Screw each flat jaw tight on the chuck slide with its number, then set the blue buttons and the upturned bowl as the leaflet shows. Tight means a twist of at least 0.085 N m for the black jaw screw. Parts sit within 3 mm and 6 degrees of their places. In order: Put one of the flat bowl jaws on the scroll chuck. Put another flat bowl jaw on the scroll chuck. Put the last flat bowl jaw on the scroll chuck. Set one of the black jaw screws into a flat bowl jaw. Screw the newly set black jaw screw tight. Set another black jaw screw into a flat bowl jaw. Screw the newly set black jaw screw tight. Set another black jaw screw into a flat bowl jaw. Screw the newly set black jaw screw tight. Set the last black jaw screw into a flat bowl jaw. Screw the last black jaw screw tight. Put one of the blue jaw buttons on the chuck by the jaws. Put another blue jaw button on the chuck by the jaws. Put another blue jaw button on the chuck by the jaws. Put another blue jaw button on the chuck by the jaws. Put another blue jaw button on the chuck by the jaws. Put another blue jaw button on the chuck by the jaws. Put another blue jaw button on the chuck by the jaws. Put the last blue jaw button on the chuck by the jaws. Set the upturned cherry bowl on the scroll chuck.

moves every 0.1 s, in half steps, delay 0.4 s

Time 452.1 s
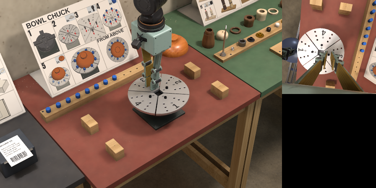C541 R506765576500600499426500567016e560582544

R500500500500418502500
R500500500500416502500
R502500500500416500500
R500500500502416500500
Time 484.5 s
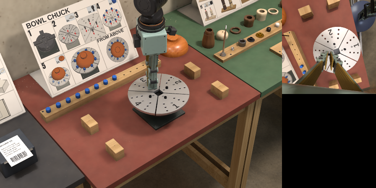C541 R505765576500600500504500400008e561582544

R500498498498584500500
R500498500498584500500
R500498500500584500500
R500500500500586500500
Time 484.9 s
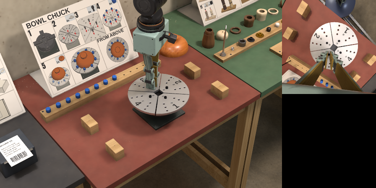C541 R505765576500600500445500417008e561582543

R498500500500584500500
R498500500498584500500
R498500498498584500500
R500500500500586500500
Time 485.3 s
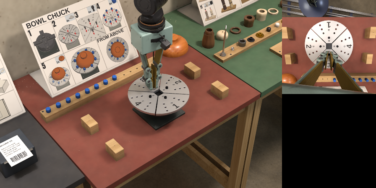C541 R506765576500600500407500464008e560582543

R500500500500584502500
R500500500500478500500
hold
hold
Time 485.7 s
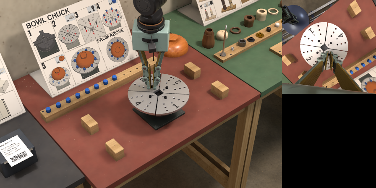C541 R506765576501600499403501526008e560582544

hold
hold
R500500500500500500515
R500500500500500500511
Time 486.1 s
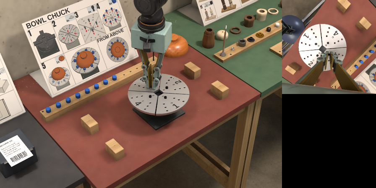C541 R506765576501600499403501524008e560582544

hold
hold
R500496500
R498486500
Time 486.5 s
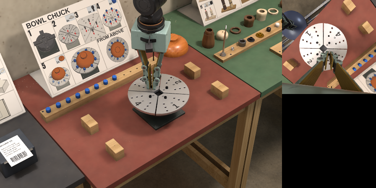C541 R506765576501600499403501524016e560582544

R493476507500504500500
R480478522500512500500
R462486537498522500510
R438496554498532500500
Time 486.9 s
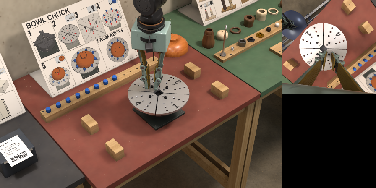C541 R506764576501600499403501524019e561581543

R422504567500538500500
R414510576502542502500
R414518578502544502500
R416526578503544504500
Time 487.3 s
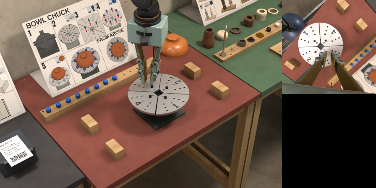C541 R500760582500600499406501535021e560583546

R422536575505542503500
R436544562505534505500
R453548545505526505500
R474542525505514505500
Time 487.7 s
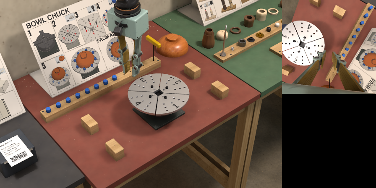C541 R483763597501600498422502562029e550597555

R488530510505506505500
R496516503
R498504500
hold
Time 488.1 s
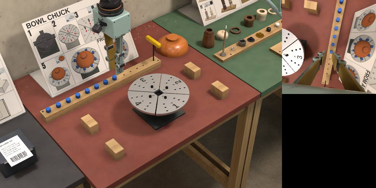C541 R470772609501600498438502579029e542609561

hold
R500502500500500500500
hold
R500500500
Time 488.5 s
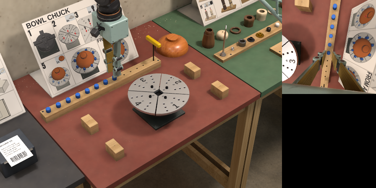C541 R469775609499600500439500579029e542610562

hold
hold
hold
R502512498
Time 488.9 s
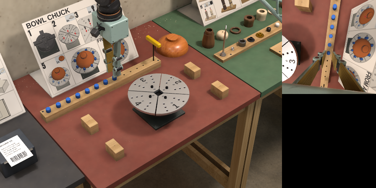C541 R469775609499600500439500579029e541610562

R501522496
R501528496
R499524496500500500482
R500514498
hold
